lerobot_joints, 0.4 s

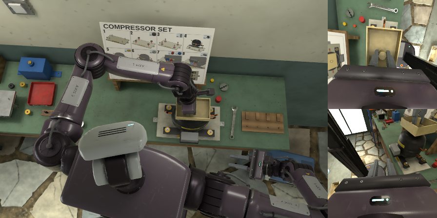R joints 12 102 -68 106 -20 63 -165, 248 -323 190, 0 92 -40, 100 0 0, 24. L joints 86 6 -95 93 -70 -6 -83, 414 -122 219, 5 -25 -97, -98 -20 0, 21. Torso joints 883. Base. Camera 12 -103 1339, 31 8 -95, 26 -97 0
{"right_j1.pos": 12.1, "right_j2.pos": 101.7, "right_j3.pos": -67.7, "right_j4.pos": 106.2, "right_j5.pos": -20.4, "right_j6.pos": 63.5, "right_j7.pos": -165.4, "right_grip.pos": 22, "left_j1.pos": 86.4, "left_j2.pos": 5.7, "left_j3.pos": -95.2, "left_j4.pos": 92.8, "left_j5.pos": -69.8, "left_j6.pos": -6.2, "left_j7.pos": -82.7, "left_grip.pos": 19, "t1.pos": 882.9, "forward.pos": 0.0, "left.pos": 0.0, "turn_left.pos": 0.0}

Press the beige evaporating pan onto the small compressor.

{"right_j1.pos": 12.1, "right_j2.pos": 101.6, "right_j3.pos": -67.7, "right_j4.pos": 106.1, "right_j5.pos": -20.4, "right_j6.pos": 63.5, "right_j7.pos": -165.4, "right_grip.pos": 22, "left_j1.pos": 86.1, "left_j2.pos": 5.5, "left_j3.pos": -95.4, "left_j4.pos": 92.4, "left_j5.pos": -69.5, "left_j6.pos": -6.5, "left_j7.pos": -82.9, "left_grip.pos": 0, "t1.pos": 883.0, "forward.pos": 0.0, "left.pos": 0.0, "turn_left.pos": 0.0}
